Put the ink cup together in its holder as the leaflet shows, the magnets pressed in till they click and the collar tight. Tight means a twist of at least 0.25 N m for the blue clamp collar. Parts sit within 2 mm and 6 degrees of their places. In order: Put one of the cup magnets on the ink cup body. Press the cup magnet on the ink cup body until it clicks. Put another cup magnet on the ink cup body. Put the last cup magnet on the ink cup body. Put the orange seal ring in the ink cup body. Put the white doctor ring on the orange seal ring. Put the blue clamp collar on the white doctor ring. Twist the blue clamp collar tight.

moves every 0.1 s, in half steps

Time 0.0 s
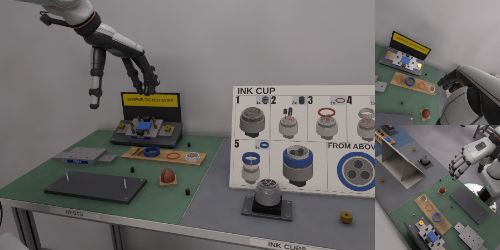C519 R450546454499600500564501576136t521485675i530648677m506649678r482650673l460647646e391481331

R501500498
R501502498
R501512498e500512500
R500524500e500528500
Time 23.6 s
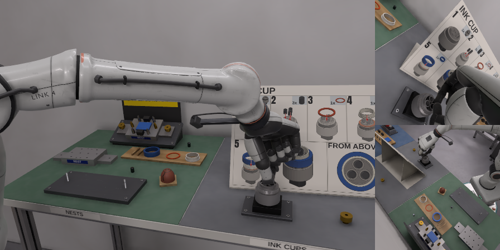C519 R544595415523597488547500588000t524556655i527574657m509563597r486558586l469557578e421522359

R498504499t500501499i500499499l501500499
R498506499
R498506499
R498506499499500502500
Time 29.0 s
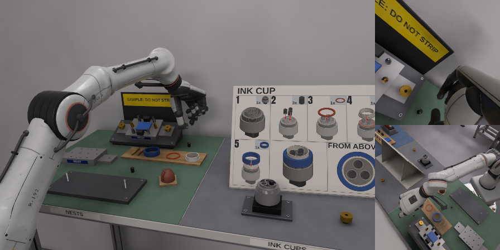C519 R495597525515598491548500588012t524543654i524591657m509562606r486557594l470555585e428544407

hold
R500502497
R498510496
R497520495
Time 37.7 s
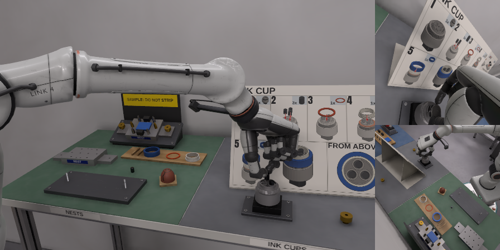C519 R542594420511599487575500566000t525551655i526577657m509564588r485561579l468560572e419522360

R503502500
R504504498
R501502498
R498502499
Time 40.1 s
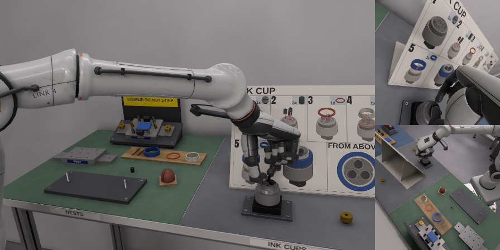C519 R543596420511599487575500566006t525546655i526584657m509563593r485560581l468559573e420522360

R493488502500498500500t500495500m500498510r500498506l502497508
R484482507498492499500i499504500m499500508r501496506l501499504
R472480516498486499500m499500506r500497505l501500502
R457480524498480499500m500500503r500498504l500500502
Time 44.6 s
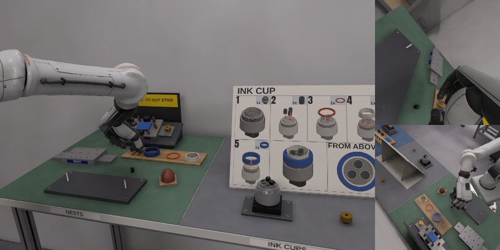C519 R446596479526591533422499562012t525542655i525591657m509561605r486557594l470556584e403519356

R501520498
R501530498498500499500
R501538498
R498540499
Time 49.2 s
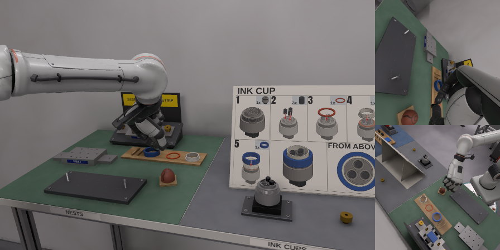C519 R472588461533590527439499579000t524551655i526577657m509564589r485561579l469560572e399519351

R588482440497520500500t502514493i503486492
R590488439498520499500
R589492438498520499500
R589494438498520499500
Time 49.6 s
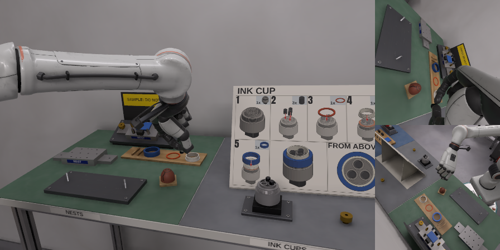C519 R492585448536591522451499587000t525551655i528577658m509564589r485561579l469560572e401519353

R590498439497520497500
R589500441497518497500
R590500437498518499500
R589500438498518499500
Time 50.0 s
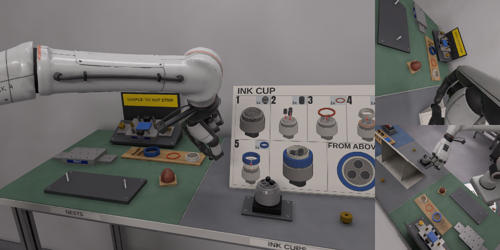C519 R509585436538591517461499592000t525551655i528577658m509564589r485561579l469560572e407520355

R589500438498520499500
R588502440498520499500
R582506443500518497500
R574512450498514496500
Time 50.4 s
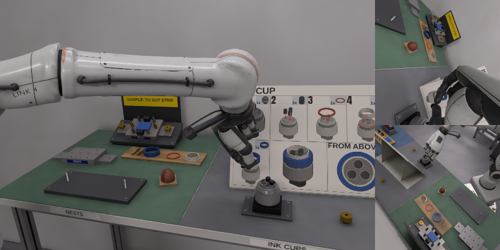C519 R530586422540591511475499597000t524552655i528577658m509564589r485561579l469560572e417521356

R558518460498512496500
R541522472498510499500
R523520485
R509516492500502497500
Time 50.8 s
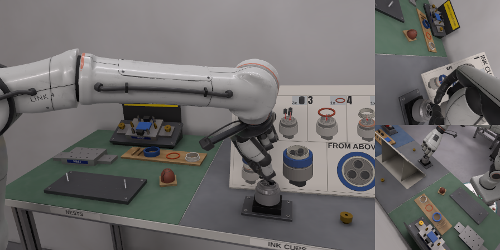C519 R538590416541591509480499598000t524552655i528577658m509564589r485561579l469560572e423522357

R501510496
R498502499
hold
Rt503514493
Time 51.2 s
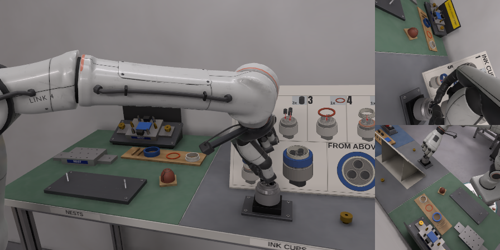C519 R538591416541591509481499598000t525552655i528577658m509564589r485561579l469560572e422522357

hold
hold
Rt502512494i500488492
R497498500t502508497i499492495
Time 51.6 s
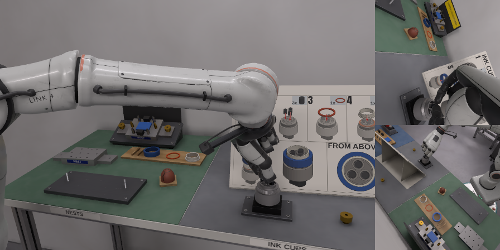C519 R538591416542591509481500598000t525551655i526577657m509564589r485561579l469560572e422522357

Rt502507497i500493496m500501500
R497500500i501494496
R497500500
hold
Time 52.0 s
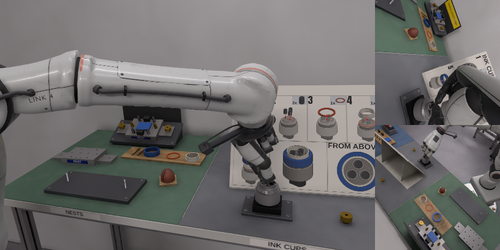C519 R538591416542591509481500598000t526551655i526577657m509564589r485561579l469560572e422522357

hold
R500502500500502500500
R500506503
R502510504
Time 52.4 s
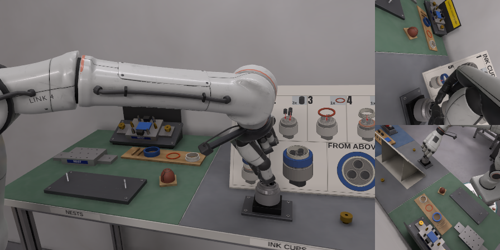C519 R538592417541591508481500598000t526551655i526577657m509564589r485561579l469560572e422522357

R502508501
R500506500498500499500
R500502500
R500500503500500500500
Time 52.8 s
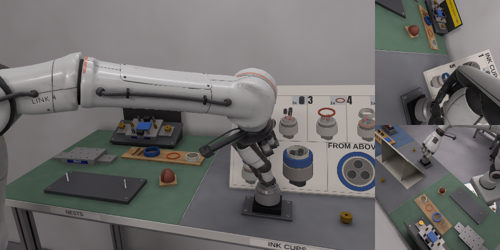C519 R539594417542591507482500598000t526551655i526577657m509564589r485561579l469560572e423522357

R502500501
R502502501
R502502501
R500502503
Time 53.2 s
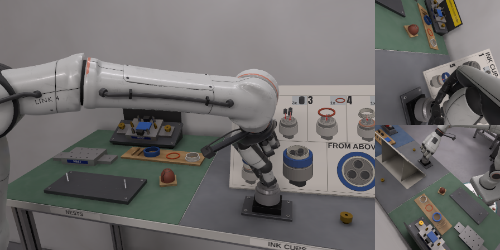C519 R539594418542591508482500598000t526551655i526577657m509564589r485561579l469560572e424523357

R497504500
R497506497i501493497
R497508497t501509496i502492496
R498510499t501511495i502490495
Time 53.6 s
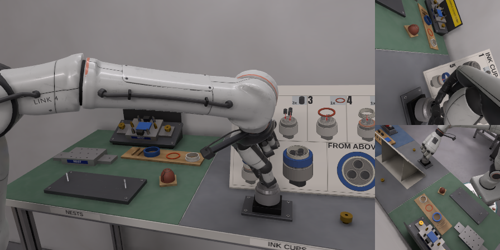C519 R539594417542590508481500598000t526551655i526577657m509564589r485561579l469560572e423522357

R498498499t501512494i502489494
hold
hold
hold
hold
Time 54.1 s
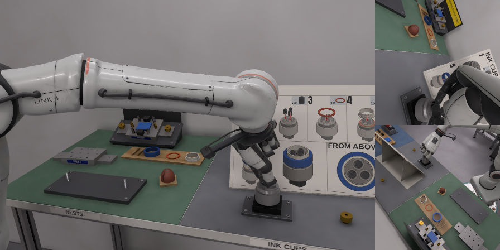C519 R539594417542591508481500598000t525551655i526577657m509564589r485561579l469560572e424523357

hold
R497494500t501508497i502492496
R497490500t501507497i502493496
R497484497i501493496
R495484496
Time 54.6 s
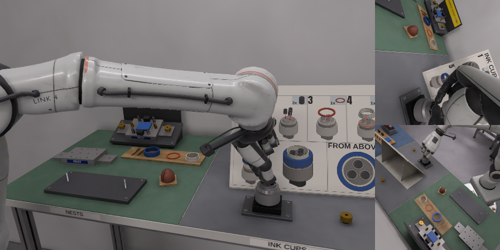C519 R539593417541591508481500598000t525551655i527577657m509564589r485561579l469560572e423522357

R495486493
R495492493
hold
hold
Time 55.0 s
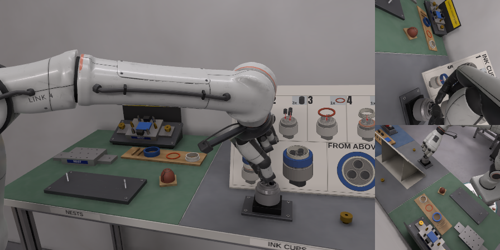C519 R538591417542591508482500598000t525551655i526577657m509564589r485561579l469560572e422522357

hold
R497502500
R497506500
R500508500
R500508500
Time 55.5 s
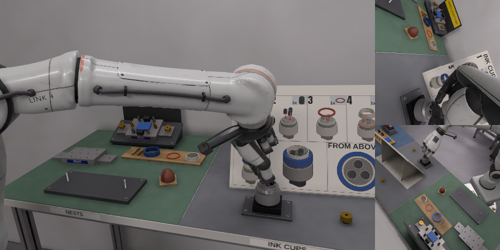C519 R538592417542591508482500598000t525551655i526577657m509564589r485561579l469560572e422522357

R500508500
R502506501
R502502501
R500500503
